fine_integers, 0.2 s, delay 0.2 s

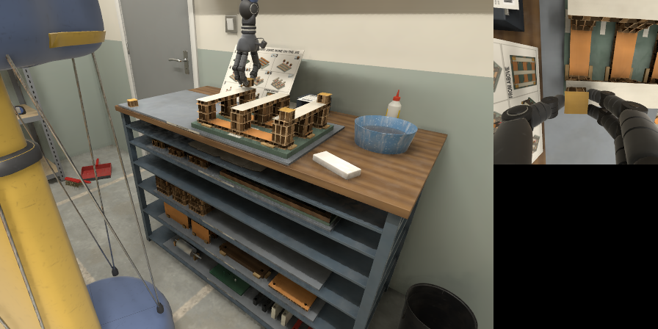R 700 -402 1040, -1 0 -100, -91 41 1, 34, tips 0 -28 176, 15 28 178, -15 29 178. Base. Camera -487 -734 1267, 85 24 -46, 27 -96 1
70000,-40186,103959,17056,-26356,-103,3431,0,-2820,17597,1517,2829,17773,-1517,2893,17783,0,0,0

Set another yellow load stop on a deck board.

70210,-40080,102726,16825,-26498,-78,1917,0,-1115,16999,1517,1426,17374,-1517,1411,17378,3,-1,-5
